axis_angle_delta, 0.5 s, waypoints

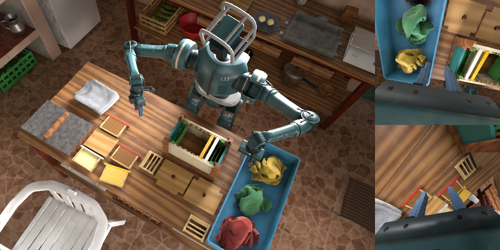R 400 -308 217, 26 15 -95, 49 83 26, 50. L 402 334 303, 0 0 -100, -1 -100 0, 36. Base. Camera 1020 252 1548, -45 -18 -88, -47 88 6

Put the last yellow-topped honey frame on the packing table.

right position: -0.5 12.3 1.5; rotation: -0.35 0.35 0.87 14.6; gripper: 4.5
left position: 0.0 0.0 0.0
base: 0.0 0.0 0.0
